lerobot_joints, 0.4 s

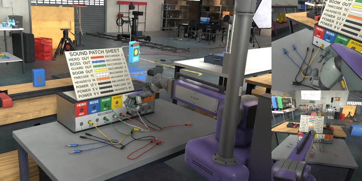R joints -4 91 21 37 -63 -17, 616 175 192, -17 44 -88, 93 36 0, 5, tips 18 30 104, 18 65 105, 7 36 86, -9 31 79, -18 32 70. Torso joints 654. Base. Camera -682 967 751, 81 -51 -28, -53 -85 4
{"j1.pos": -3.7, "j2.pos": 90.8, "j3.pos": 21.2, "j4.pos": 37.4, "j5.pos": -63.0, "j6.pos": -16.7, "grip.pos": 6, "thumb_x.pos": 17.9, "thumb_y.pos": 30.4, "thumb_z.pos": 103.9, "index_x.pos": 17.9, "index_y.pos": 65.3, "index_z.pos": 104.8, "middle_x.pos": 6.6, "middle_y.pos": 36.0, "middle_z.pos": 86.3, "ring_x.pos": -9.0, "ring_y.pos": 31.4, "ring_z.pos": 78.6, "little_x.pos": -18.1, "little_y.pos": 32.4, "little_z.pos": 70.1, "t1.pos": 654.5, "forward.pos": 0.0, "left.pos": 0.0, "turn_left.pos": 0.0}

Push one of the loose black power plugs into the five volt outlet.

{"j1.pos": -6.4, "j2.pos": 81.5, "j3.pos": 40.1, "j4.pos": 42.6, "j5.pos": -60.0, "j6.pos": -28.8, "grip.pos": 5, "thumb_x.pos": 17.1, "thumb_y.pos": 29.8, "thumb_z.pos": 104.4, "index_x.pos": 18.4, "index_y.pos": 64.9, "index_z.pos": 104.4, "middle_x.pos": 6.3, "middle_y.pos": 35.6, "middle_z.pos": 86.4, "ring_x.pos": -9.2, "ring_y.pos": 31.4, "ring_z.pos": 78.3, "little_x.pos": -17.5, "little_y.pos": 32.7, "little_z.pos": 70.5, "t1.pos": 654.5, "forward.pos": -0.1, "left.pos": 0.0, "turn_left.pos": 0.0}
